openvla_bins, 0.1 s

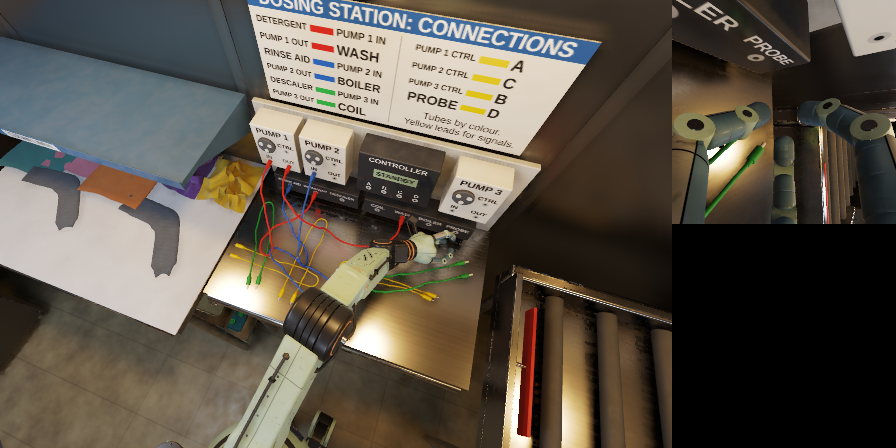R 348 62 984, 88 -9 46, 47 26 -85, 26, tips 0 -21 146, 18 10 146, -18 10 147. Base. Camera 1909, -2 -48 -88

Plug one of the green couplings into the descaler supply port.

136 134 130 128 124 140 47 128 128 128 128 128 128 128 128 128 128 128 128
